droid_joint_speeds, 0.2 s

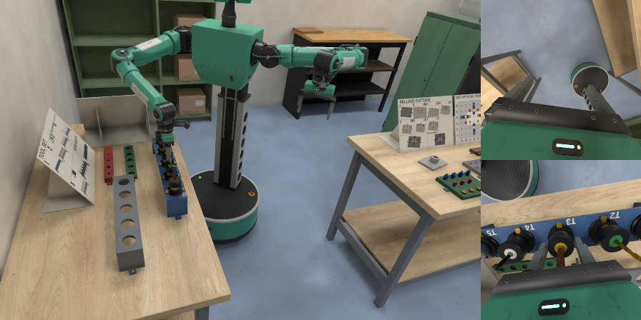R joints 84 17 -103 82 -94 74 114, 621 -26 151, -1 0 -100, 74 68 0, 57. L joints 9 99 3 108 102 -98 19, 437 548 424, 0 0 -100, 0 -100 0, 110. Torso joints 749. Base. Camera 1658 649 960, -79 -25 -56, -36 93 9

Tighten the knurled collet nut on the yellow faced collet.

[0.01, 0.01, -0.02, 0.01, 0.00, -0.02, -2.04, 0.48, 0.00, 0.00, 0.00, 0.00, 0.00, 0.00, 0.00, 0.00, 0.000, 0.000, 0.000, 0.00]
